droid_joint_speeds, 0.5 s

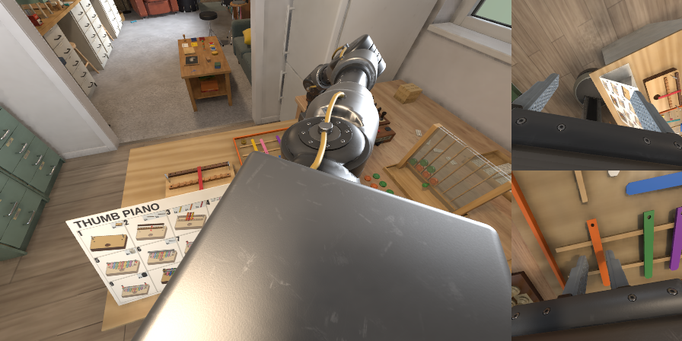R joints 81 95 -131 58 -45 25 113, 143 -831 832, 0 0 -100, 77 64 0, 28. L joints 127 -11 -143 43 -84 67 129, 624 108 1249, 0 0 -100, 0 -100 0, 110. Torso joints 780. Head -66 52. Camera 81 -69 1469, 25 -56 -79, -91 -41 0

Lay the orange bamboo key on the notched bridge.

[-0.03, -0.06, -0.13, -0.02, 0.15, 0.08, 0.11, 0.68, 0.00, -0.01, -0.02, -0.01, 0.01, 0.02, 0.00, 0.00, 0.000, 0.00, 0.00]
